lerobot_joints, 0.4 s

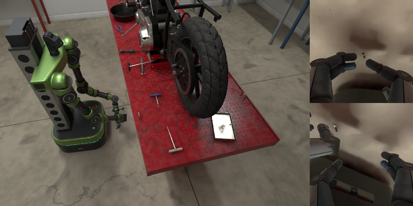R joints -25 13 44 51 -82 70, 335 21 72, -29 8 -95, 47 -86 -21, 92, tips 0 -55 146, 12 54 147, -12 54 147. L joints -3 -7 69 45 -65 76, 363 136 49, 0 0 -100, 6 -100 0, 18, tips 0 18 128, 12 -18 130, -12 -18 130. Torso joints 101. Base. Camera 517 -1300 1906, 12 64 -76, 99 -16 2
{"right_j1.pos": -24.9, "right_j2.pos": 13.2, "right_j3.pos": 44.0, "right_j4.pos": 51.4, "right_j5.pos": -82.3, "right_j6.pos": 70.1, "right_grip.pos": 73, "right_thumb_x.pos": 0.0, "right_thumb_y.pos": -55.1, "right_thumb_z.pos": 145.5, "right_index_x.pos": 11.5, "right_index_y.pos": 54.2, "right_index_z.pos": 146.7, "right_middle_x.pos": -11.5, "right_middle_y.pos": 54.0, "right_middle_z.pos": 146.6, "left_j1.pos": -3.1, "left_j2.pos": -6.6, "left_j3.pos": 68.7, "left_j4.pos": 44.6, "left_j5.pos": -64.9, "left_j6.pos": 75.6, "left_grip.pos": 15, "left_thumb_x.pos": 0.0, "left_thumb_y.pos": 17.8, "left_thumb_z.pos": 128.2, "left_index_x.pos": 11.5, "left_index_y.pos": -17.6, "left_index_z.pos": 129.9, "left_middle_x.pos": -11.5, "left_middle_y.pos": -17.7, "left_middle_z.pos": 129.8, "t1.pos": 101.1, "forward.pos": 0.0, "left.pos": 0.0, "turn_left.pos": 0.0}

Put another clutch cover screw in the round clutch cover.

{"right_j1.pos": -24.9, "right_j2.pos": 13.2, "right_j3.pos": 44.0, "right_j4.pos": 51.4, "right_j5.pos": -82.3, "right_j6.pos": 70.1, "right_grip.pos": 73, "right_thumb_x.pos": 0.0, "right_thumb_y.pos": -55.4, "right_thumb_z.pos": 145.5, "right_index_x.pos": 11.5, "right_index_y.pos": 54.5, "right_index_z.pos": 146.7, "right_middle_x.pos": -11.5, "right_middle_y.pos": 54.7, "right_middle_z.pos": 146.3, "left_j1.pos": -3.5, "left_j2.pos": -4.7, "left_j3.pos": 64.2, "left_j4.pos": 45.0, "left_j5.pos": -64.6, "left_j6.pos": 72.0, "left_grip.pos": 17, "left_thumb_x.pos": 0.0, "left_thumb_y.pos": 19.6, "left_thumb_z.pos": 129.6, "left_index_x.pos": 11.5, "left_index_y.pos": -18.4, "left_index_z.pos": 130.8, "left_middle_x.pos": -11.5, "left_middle_y.pos": -18.6, "left_middle_z.pos": 130.9, "t1.pos": 101.1, "forward.pos": -0.2, "left.pos": 0.2, "turn_left.pos": 0.0}
